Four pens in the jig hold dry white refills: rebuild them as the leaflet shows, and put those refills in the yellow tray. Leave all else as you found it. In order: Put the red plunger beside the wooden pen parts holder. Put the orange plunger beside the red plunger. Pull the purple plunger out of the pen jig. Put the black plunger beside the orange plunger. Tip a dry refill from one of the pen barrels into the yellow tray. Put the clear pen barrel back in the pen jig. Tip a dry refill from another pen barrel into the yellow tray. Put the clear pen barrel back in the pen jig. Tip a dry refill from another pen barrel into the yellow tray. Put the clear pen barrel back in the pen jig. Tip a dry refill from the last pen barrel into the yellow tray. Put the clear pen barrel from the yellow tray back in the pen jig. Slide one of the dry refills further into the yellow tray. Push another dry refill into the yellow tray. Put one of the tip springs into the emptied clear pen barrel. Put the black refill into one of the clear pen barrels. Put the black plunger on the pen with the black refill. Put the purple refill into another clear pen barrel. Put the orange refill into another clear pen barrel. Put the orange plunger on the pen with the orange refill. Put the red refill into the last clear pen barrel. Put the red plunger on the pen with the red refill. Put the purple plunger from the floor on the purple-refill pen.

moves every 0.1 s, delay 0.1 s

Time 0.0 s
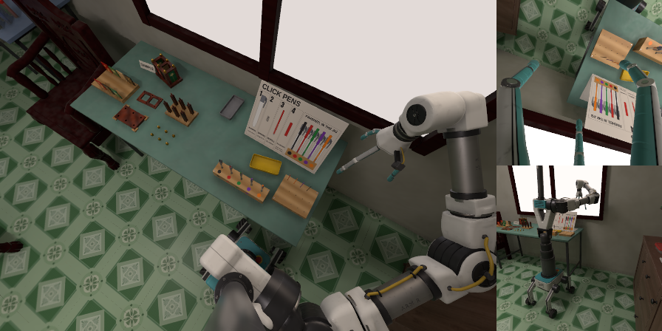C569 R601672320500600500423500563175t500404700i583548700m417548700e624637243 E539569

R498499500
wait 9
B499502499
B497509498
B494518496
B491528494
B488536492
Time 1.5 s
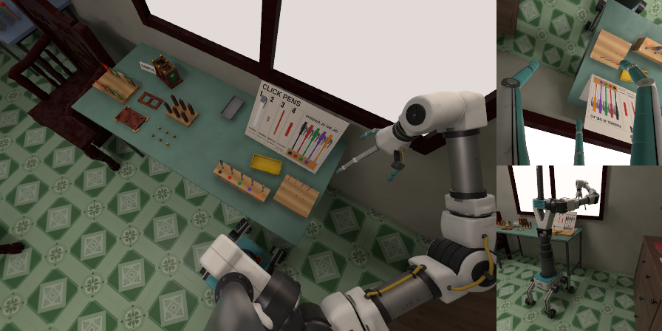C568 R600672321499600500423499563175t500404700i583548700m417548700e621636245 E539569

R495498502 B486544490
B484550489
B482556487
B480561486
B479565485
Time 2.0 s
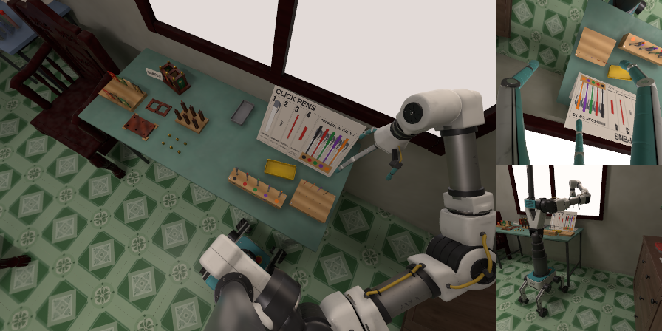C569 R599672322500600500423500563175t500404700i583548700m417548700e622636246 E539569

B478567485
B478569485
B478569485
B479568484
B479565485
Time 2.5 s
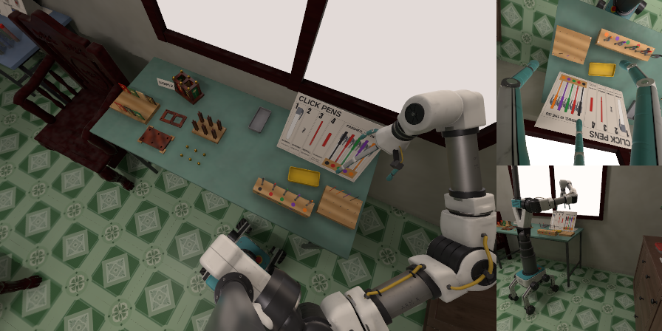C569 R600671321500600500423500563175t500404700i583548700m417548700e623636245 E539569

B480561486
B482556487
B484550489
B486543490
B488535492
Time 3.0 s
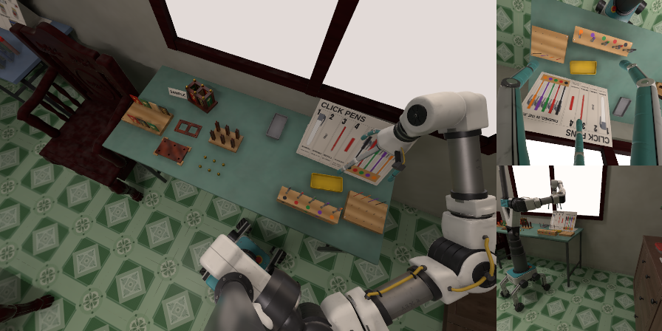C569 R602671320500600500423500563175t500404700i583548700m417548700e625637242 E539569

B491527494
B494518496
B497509498
hold
hold
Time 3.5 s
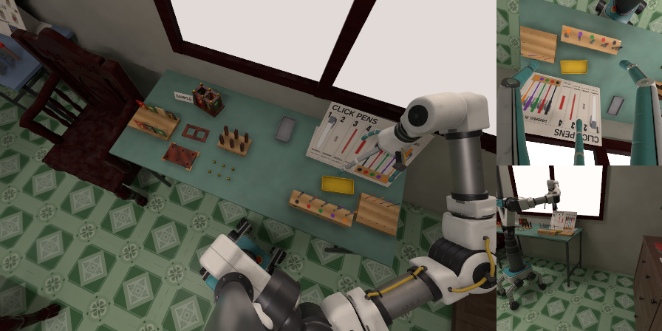C569 R603671319500600500423500563175t500404700i583548700m417548700e627637241 E539569

hold
hold
hold
hold
hold
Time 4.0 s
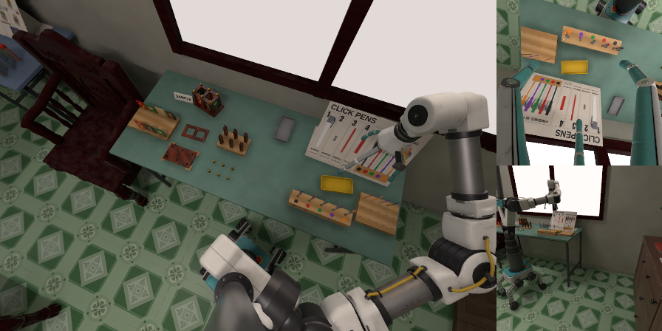C569 R601672320500600500423500563175t500404700i583548700m417548700e624637243 E539569

hold
hold
hold
R498497500
R498493499e499495499
R498487499e498489497
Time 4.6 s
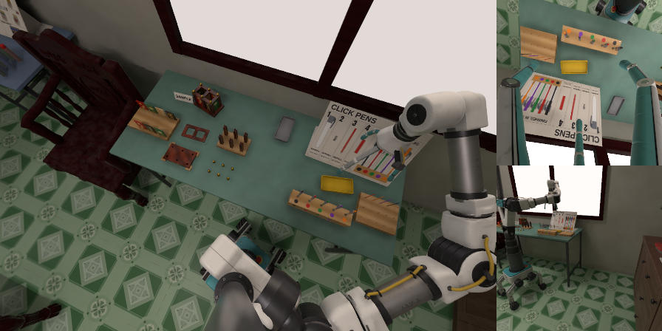C569 R601671320500600500423500563175t500404700i583548700m417548700e624636243 E539569

R498481499e497483496
R497476499e496479496
R498472500e494474496
R498467500e494469497
R498469499e495471497
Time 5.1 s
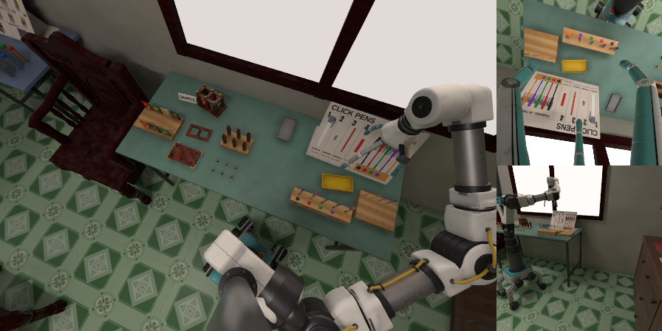C569 R604670324500600500423500563175t500404700i583548700m417548700e626635247 E539569

R498470500e496473497
R499473500e497473496
R499471500e497471496
R498471500e497472497
R498471500e497472498
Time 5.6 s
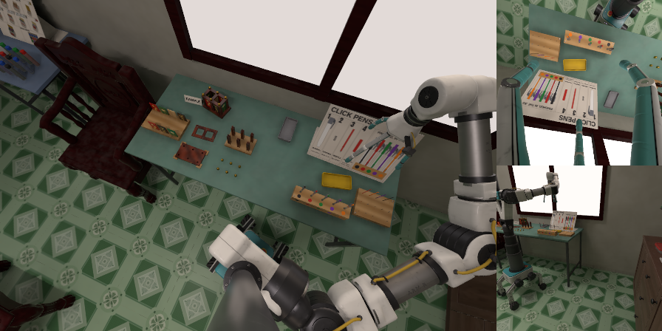C569 R610669330500600500423500563175t500404700i583548700m417548700e629635252 E539569

R498472501e497472498
R499473500e498474498
R499472500e498474498
R499475500e499476498
R498474500e499475498
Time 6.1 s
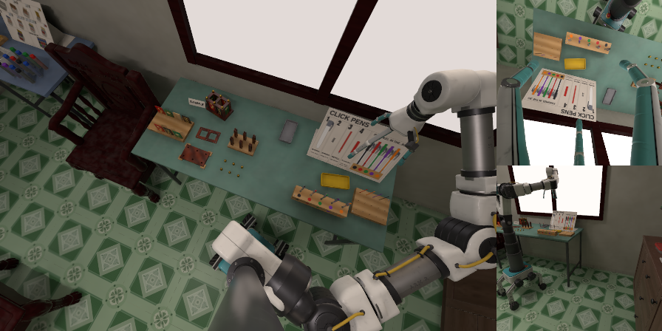C569 R612669334500600500423500563175t500404700i583548700m417548700e630635255 E539569

R498475500e500476498
R498472500e499474498
R499475500e500476499
R499475500e500476499
R498473500e500475499
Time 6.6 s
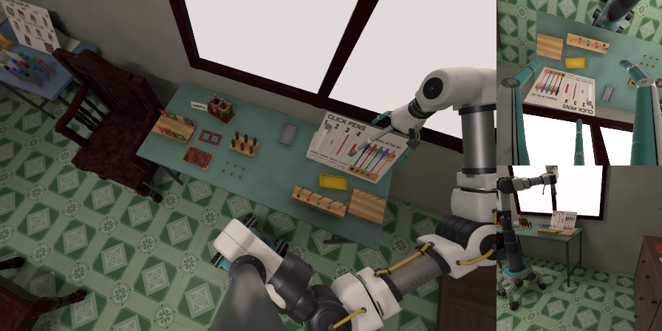C569 R614670336500600500423500563175t500404700i583548700m417548700e631634257 E539569

R498473500e500474499
R498473500e500475499
R498474500e500476499
R498476500e501477499
R498474500e501476499
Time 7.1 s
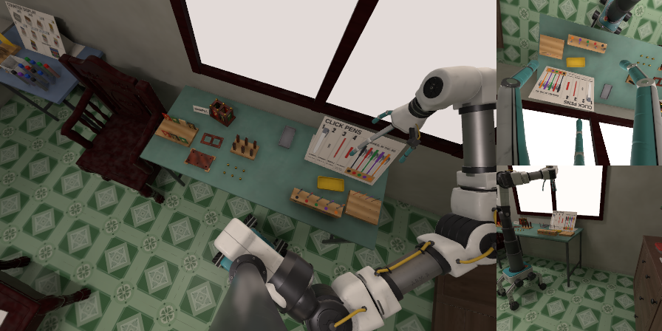C569 R614670337500600500423500563175t500404700i583548700m417548700e631634257 E539569

R498474499e501475498
R498476499e501477498
R498481499e502481498
R498487500e501487500
hold
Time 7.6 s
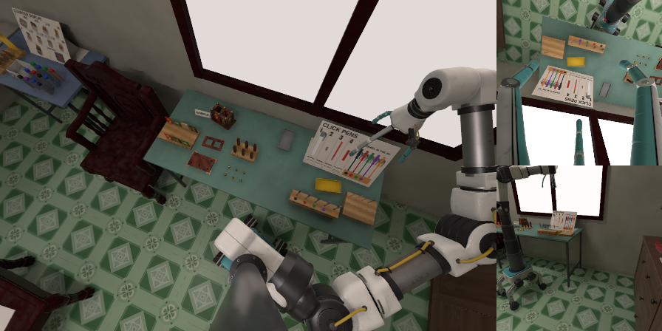C569 R614671337500600500423500563175t500404700i583548700m417548700e631635257 E539569

R498497500
hold
hold
R493508497500499500500t500503500i498499500m502499500e503497493
R488521494500497500500t500508500i493496500m507496500e506496486
R482535490500495500500t500512500i490494500m510494500e508494480
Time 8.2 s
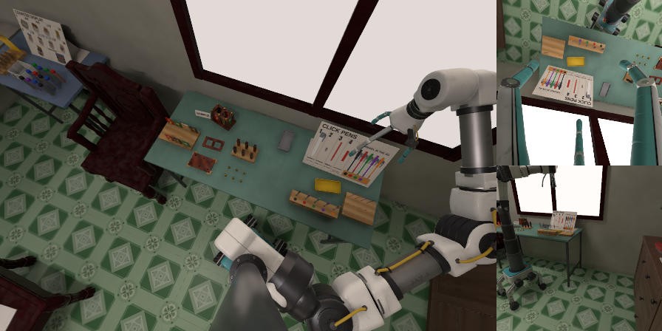C569 R614672337500600500422500563175t500405700i583548700m417548700e631634257 E539569

R478544487500494500500t500511500i490495500m510495500e509500480
R476549485500494500500t500511500i491495500m509495500e510510481
R476550485500494500500t500511500i491495500m509495500
R476551486500494501500t500511500i491494500m509494500
R476550486500494501500t500511500i491494500m509494500
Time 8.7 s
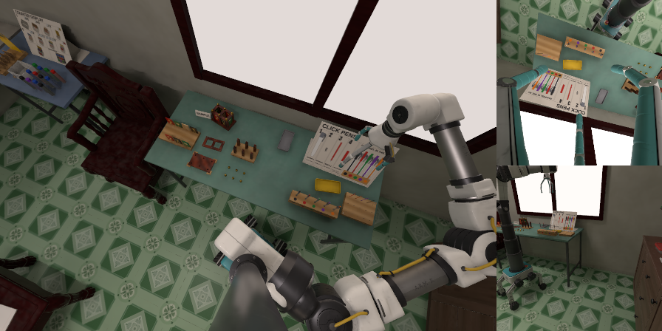C569 R606691332501600500418501557140t500424700i567539700m433539700e635635250 E539569

R475550486500494501500t500511500i490494500m510494500
R475550485500494500500t500511500i490495500m510495500
R476550486500494500500t500511500i490495500m510495500
R477550487500494500500t500511500i490494500m510494500
R478549487500494500500t500511500i490494500m510494500
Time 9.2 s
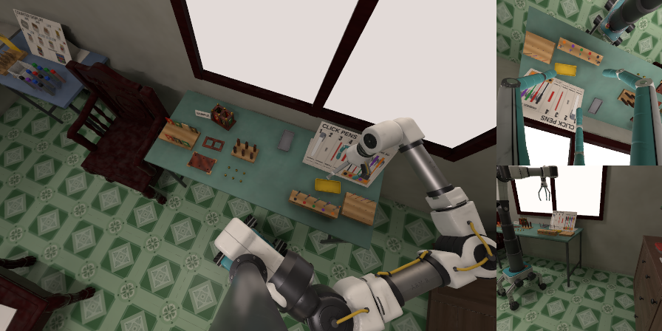C569 R597713326500600500413500549104t500443700i551530700m449530700e637646248 E539569

R479549487500494500500t500512500i490494500m510494500
R480548488500495500500t500512500i490494500m510494500
R481547489500495500500t500512500i490494500m510494500
R482547490500496500500t500512500i489494500m511494500
R484546492501496500500t500513500i489494500m511494500
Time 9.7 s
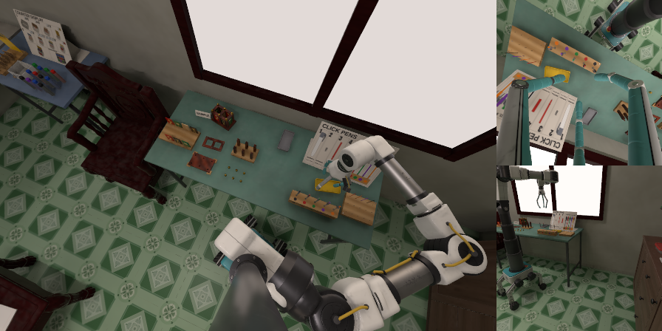C569 R588734321500600500409500542065t500463700i535520700m465520700e637657248 E539569

R487546493501497500500t500513500i489494500m511494500
R490545494500497500500t500506500i489494500m511494500
R493544496t500505500i495497500m505497500
R496543498i499499499m501499499
R498542500t500508498i494496498m506496498
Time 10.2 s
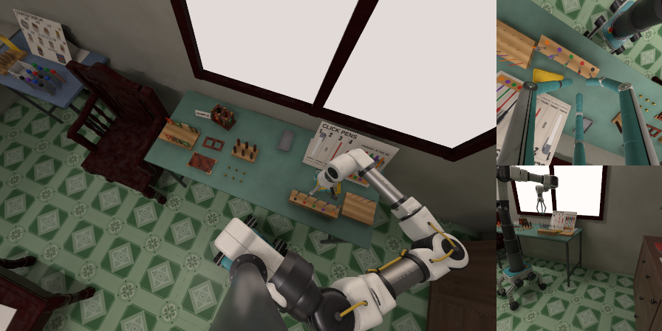C569 R584754318500600500407500537030t500478700i518511700m482511700e636667248 E539569

R498541500501500500500t500501500i498499500m502499500
R498537500
R498530500t500497501
R499519500
hold
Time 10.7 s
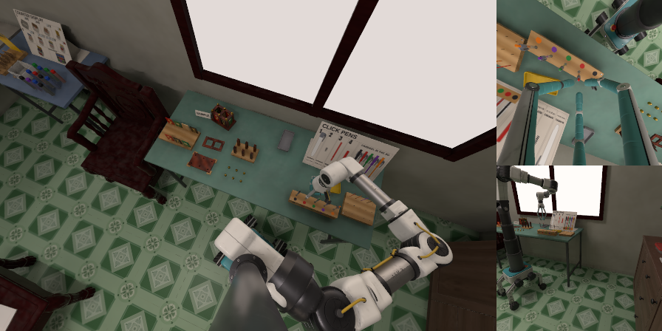C569 R583771318500600500407500537025t500481700i516510699m484510699e634676249 E539569

R499502499
hold
hold
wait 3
R497498500
hold
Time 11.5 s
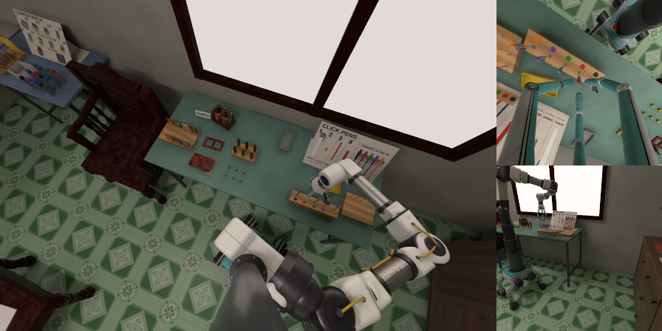C569 R584774318500600500407500537025t500481700i516510700m484510699e634677248 E539569

hold
R498498500
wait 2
R497506501
R497514502
R496519502
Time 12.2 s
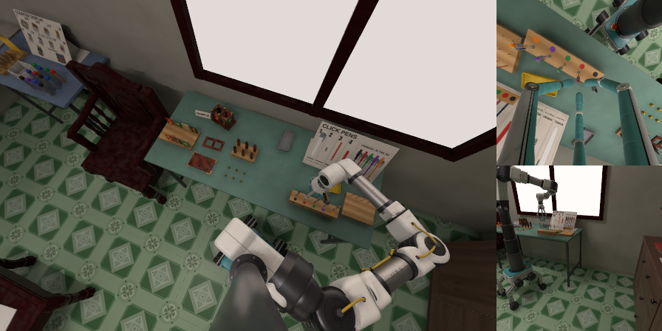C569 R583773318500600500407500537025t500481700i516510700m484510699e633677249 E539569

R497518502
R497515501
R499513500
R499508500
hold
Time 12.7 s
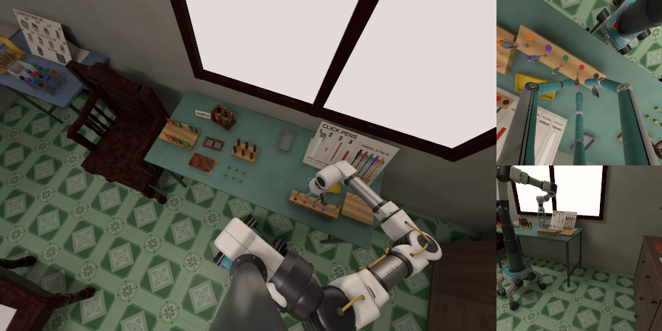C569 R582781319500600500407500537025t500481700i516510700m484510699e632682250 E539569

hold
Rt500503500i498498500m502498500
Rt500506500i496497500m504497500
Ri496497500m504497500
Rt500506500i495498500m505498500
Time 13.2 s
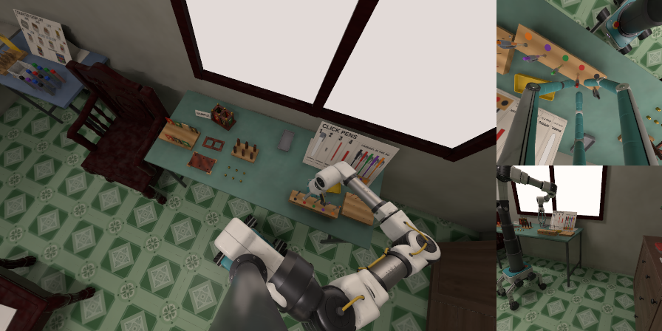C569 R582782319500600500407500537020t500484700i515508700m485508700e632682250 E539569

Rt500506500i495498500m505498500
Rt500506500i495498500m505498500
Rt500506500i496497500m504497500
Rt500500499i496497500m504497500
Ri499499500m500499500
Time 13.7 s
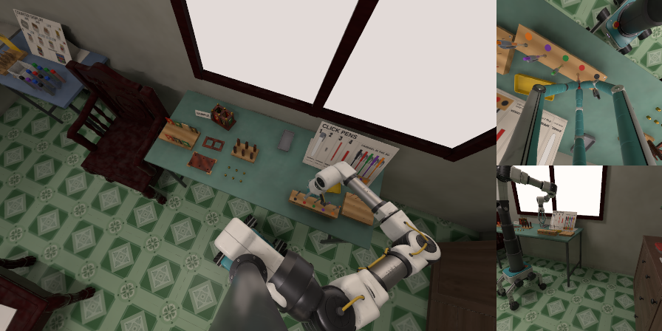C569 R583782319500600500407500537004t500492700i508505700m492505700e632682250 E539569

Rt500507498i495497498m505497498
Rt500512496i490495495m510495495
Rt500513496i488493494m512493494
hold
hold
R501499499
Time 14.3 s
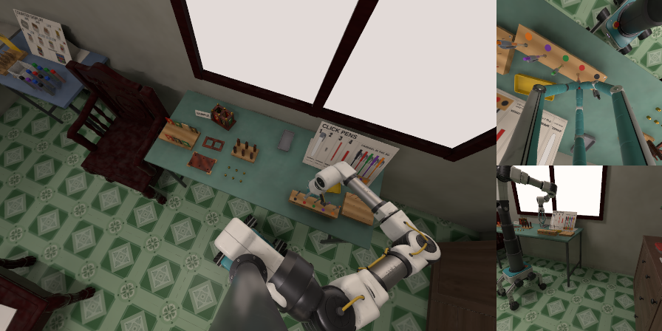C569 R582782319500600500407500537001t500493699i506504699m494504699e631682250 E539569

R505499498
R508499496
R508499496
R505499497
hold
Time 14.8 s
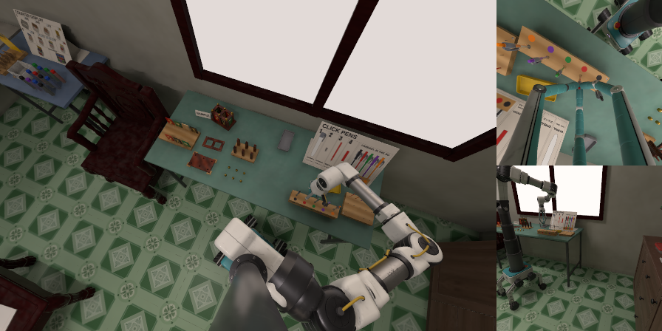C569 R585782318500600500407500537001t500494699i505504699m494504699e632682248 E539569

R500497499t500509497i490490495m511491495
R500496499
R500494499
R500493500i488491495m512490495
R498492500
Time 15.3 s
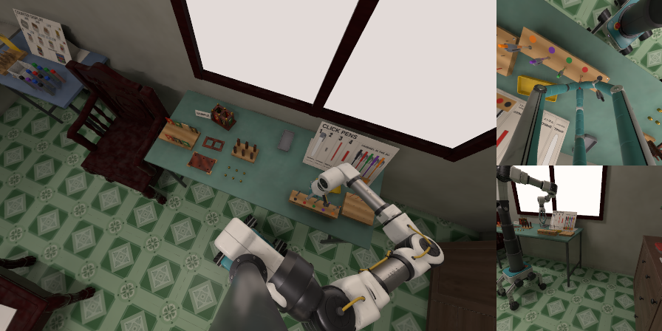C569 R585782317500600500407500537001t500495699i506504699m494505699e633682247 E539569

R497494501
R497492501
R497489501
R498484500
R499481499e504488499
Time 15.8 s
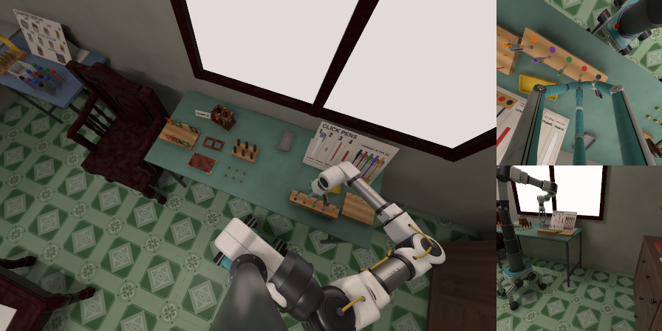C569 R585779318500600500407500537001t500494700i506504699m494504699e633680247 E539569

R499485499
Ri489493494m511491494
R499497500
hold
hold
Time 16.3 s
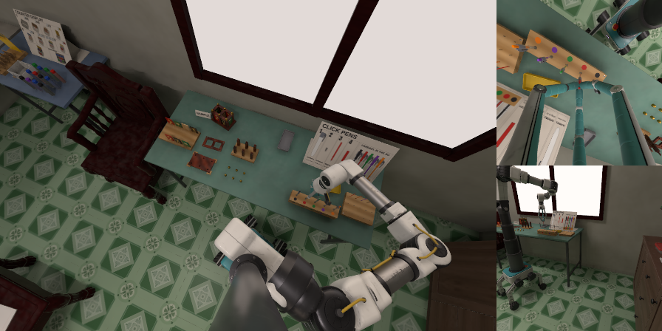C569 R585774317500600500407500537001t500494700i506504699m494504699e634677248 E539569

hold
R498494500
R499487499
R503477498
R510472496
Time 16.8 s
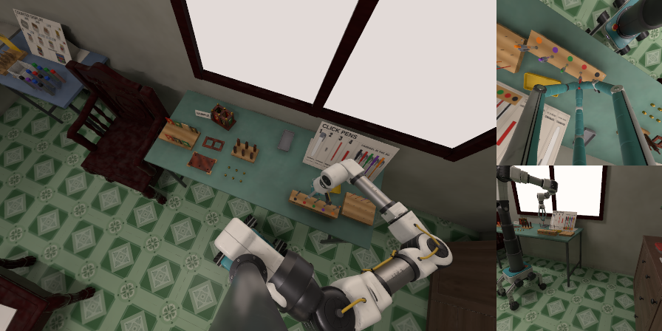C569 R585772317500600500407500537001t500494700i506504699m494504699e634676247 E539569

R527474491
R546481486
R559489482
R564494481
R565497480e509489459
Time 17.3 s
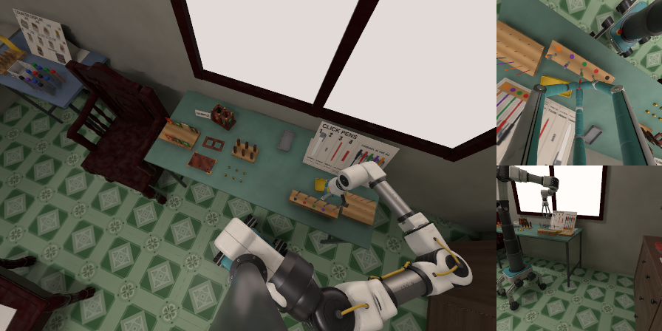C569 R601764313500600500407500537001t500494700i506504699m494504699e639671237 E539569

R565500480
R565505481500501499500
R562513481
R556525483i490493496
R549537485
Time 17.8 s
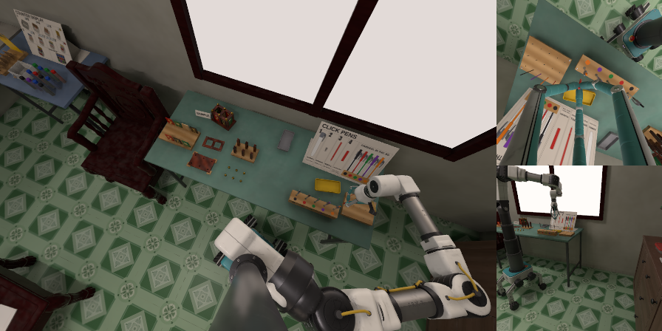C569 R629766305500600500408500538001t500494700i506504698m494504699e641668221 E539569

R536548489
R523552492
R510546496
R503535498
R500521500
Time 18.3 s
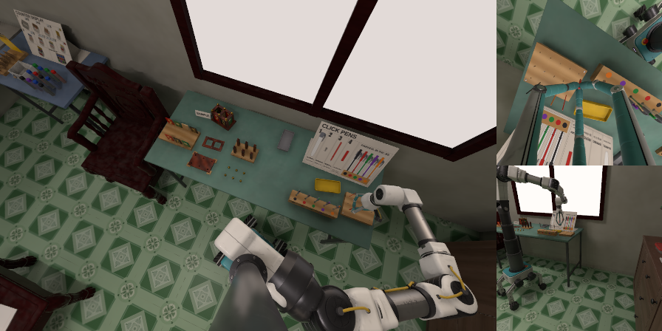C569 R641786301500600500408500538001t500494700i506504699m494504699e639676220 E539569

R499510500500500499500
hold
hold
hold
R499505499
R500512499
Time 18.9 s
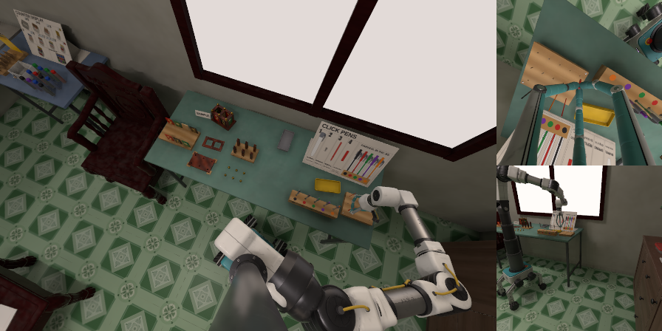C569 R642790301500600500407500538001t500494700i506504699m494504699e639678221 E539569

R500516499
R500514500e498505505
R499511500
R498508500
R498506500
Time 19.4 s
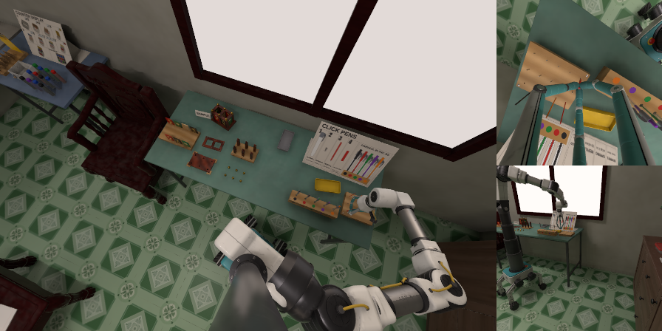C569 R642796301500600500408500538001t500494700i506504699m494504699e638680223 E539569

R498505500
hold
hold
hold
hold
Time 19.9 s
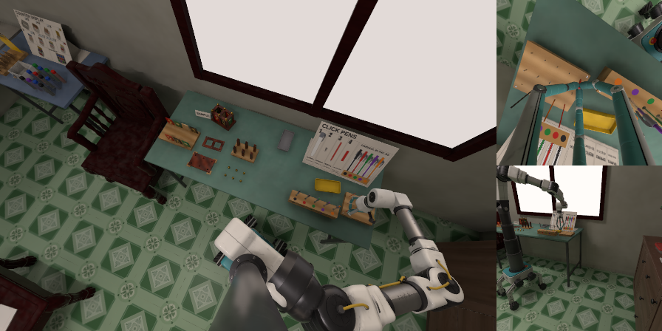C569 R642798301500600500407500538001t500494700i506504699m494504699e638682223 E539569

R499494499
R499488499
R499481500
R498478500
R498481500
R499488500
